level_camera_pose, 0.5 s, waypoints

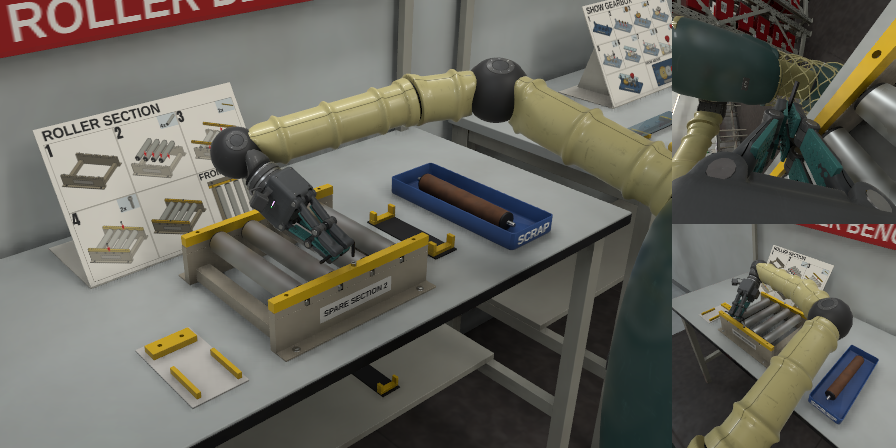R -5 632 1110, 71 50 -50, -41 87 28, 4. Camera 783, 0 47 88, 100 1 0
R499658527571550450459587528004

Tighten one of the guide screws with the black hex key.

R499660527571550450459587528000
